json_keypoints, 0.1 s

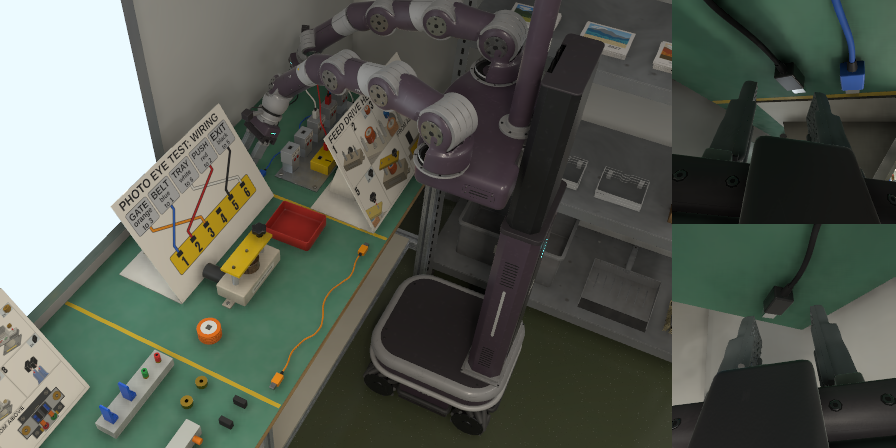R 687 -268 39, 37 -37 -85, 71 71 0, 44. L 632 146 39, 26 51 -82, -88 47 2, 45. Base. Camera -289 1441 1456, 30 -61 -73, -89 -46 1
{"right": {"points": [641.8, -223.3, 141.2, 664.1, -290.8, 39.4, 709.3, -245.5, 39.4]}, "left": {"points": [601.3, 85.6, 137.7, 603.5, 161.7, 39.5, 660.7, 131.0, 38.5]}, "base": [0.0, 0.0, 0.000]}

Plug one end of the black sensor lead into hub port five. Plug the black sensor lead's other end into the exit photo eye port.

{"right": {"points": [642.6, -224.3, 126.1, 664.6, -292.7, 24.8, 710.2, -247.8, 24.5]}, "left": {"points": [601.0, 87.1, 122.8, 603.7, 163.6, 24.9, 661.1, 133.1, 24.3]}, "base": [0.1, 0.0, 0.000]}
